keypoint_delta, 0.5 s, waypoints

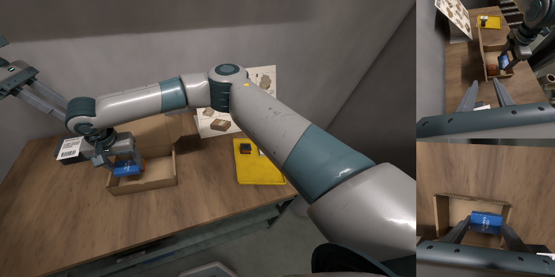R -285 495 333, -3 99 14, -98 0 -19, 83. L -453 330 432, 55 84 3, 19 -9 -98, 44. Base. Head -14 46. Camera 1460, 0 72 69, 100 0 0

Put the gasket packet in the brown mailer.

R501571503492499497509499501 L500500500 E500499
